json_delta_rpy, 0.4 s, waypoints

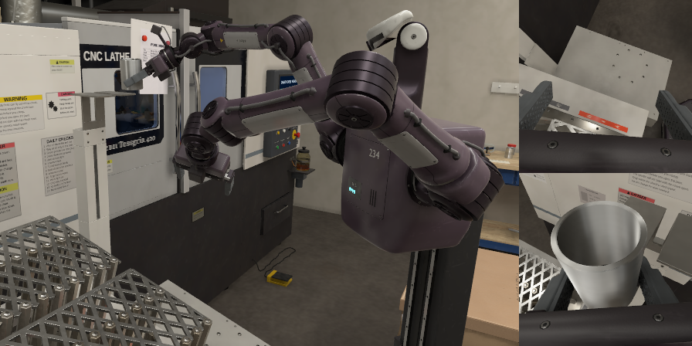R 599 -583 1567, 82 -23 -52, -22 -97 9, 62. L 459 -186 1361, -19 -70 -69, -85 47 -25, 110. Camera 676 844 1656, -32 -92 -25, -95 32 4

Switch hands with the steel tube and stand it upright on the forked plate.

{"right": {"position": {"x": 50.7, "y": -69.4, "z": 20.0}, "rotation": {"roll": 3.4, "pitch": -2.0, "yaw": -15.9}, "grip": 0.47}, "left": {"position": {"x": 0.1, "y": 0.4, "z": -0.1}, "rotation": {"roll": -0.2, "pitch": -0.1, "yaw": 0.7}}}
